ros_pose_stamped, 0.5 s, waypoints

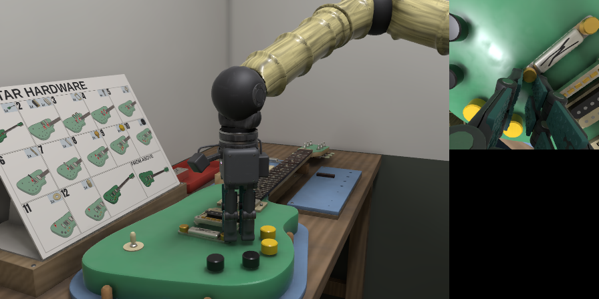R 675 -93 68, 0 0 -100, 44 -90 0, 15. Base. Camera 469 568 379, 32 -92 -24, -94 -33 0
pose: {position: {x: 0.6753, y: -0.0926, z: 0.0685}, orientation: {x: -0.974, y: -0.225, z: 0.000, w: 0.002}}
gripper: {position: 0.0154}
base: {forward: 0.0000, left: 0.0000, turn_left: 0.000}

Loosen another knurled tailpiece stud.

pose: {position: {x: 0.6757, y: -0.0937, z: 0.0672}, orientation: {x: -0.975, y: -0.223, z: 0.000, w: 0.002}}
gripper: {position: 0.0276}
base: {forward: 0.0003, left: 0.0000, turn_left: 0.000}
